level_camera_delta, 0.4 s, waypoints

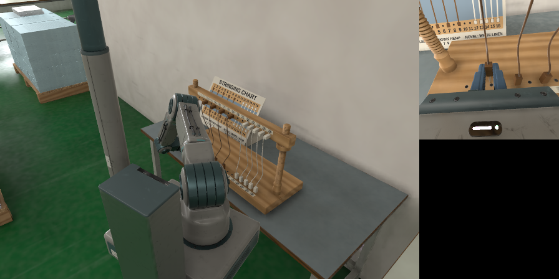R -53 866 1284, 72 36 60, 64 0 -77, 13. Base. Camera 977, 0 55 83, 100 0 0

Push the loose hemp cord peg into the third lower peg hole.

R500503499500500497487 B500500500
